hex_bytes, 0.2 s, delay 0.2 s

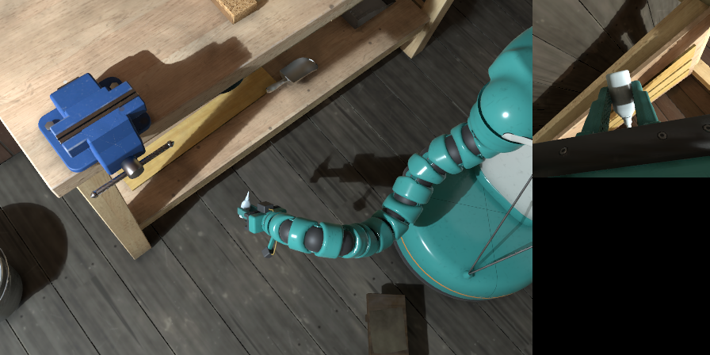R 57 1395 431, -52 71 48, -85 -39 -35, 28. Camera 1732, 8 93 36, 100 -8 0

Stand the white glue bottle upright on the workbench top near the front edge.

6E989473376874A6CDC51
